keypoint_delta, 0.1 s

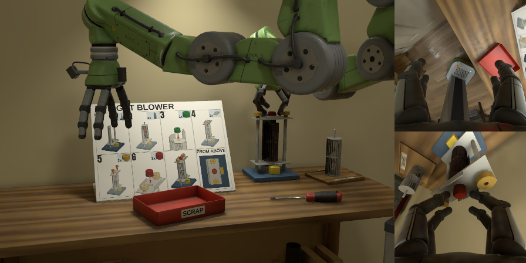R 257 213 1631, 20 87 46, -91 0 41, 35, tips 18 -26 147, 18 25 147, -18 25 147, -18 -25 147. L -201 185 1073, 0 100 0, 30 0 96, 126, tips 18 74 147, 18 -74 147, -18 -74 147, -18 74 147. Base. Camera 1298, 0 18 98, 100 0 0

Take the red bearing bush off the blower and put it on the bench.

R500502500504501499496501502t500500500i500500500m500500500r500500500 L500500500 B500500500
